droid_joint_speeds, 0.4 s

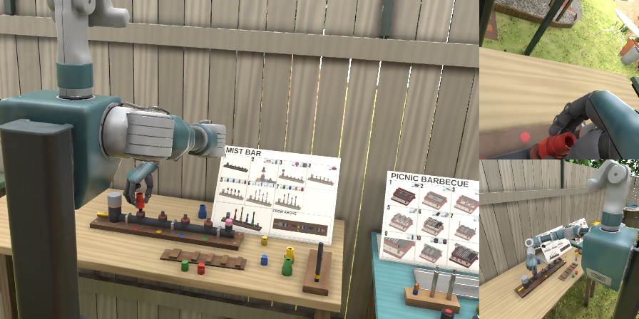R joints 75 10 -95 56 119 -80 -100, 523 66 106, 0 0 -100, -77 64 0, 24, tips 15 26 124, 24 65 125, 6 66 126, -10 43 56, -22 42 51. Torso joints 821. Base. Camera -869 -568 745, 93 20 -30, 22 -97 5

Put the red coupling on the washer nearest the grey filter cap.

[-0.05, -0.04, 0.03, -0.15, 0.05, -0.08, -0.10, 0.90, 0.003, 0.001, 0.002, 0.000, 0.000, 0.000, 0.000, 0.000, 0.000, 0.000, 0.000, 0.000, 0.000, 0.000, 0.000, 0.000, 0.000, 0.000, 0.000]
